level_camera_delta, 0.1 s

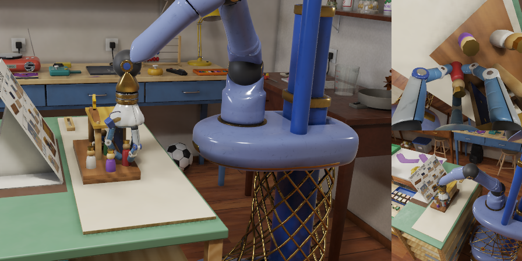R -169 462 1260, 0 100 0, -62 0 78, 20, tips 0 -18 144, 15 10 144, -15 9 145. Base. Camera 521, 1 29 96, 100 -4 0

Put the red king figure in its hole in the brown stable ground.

R501509499500500500485t500511495i487489492m516489491 B500500500
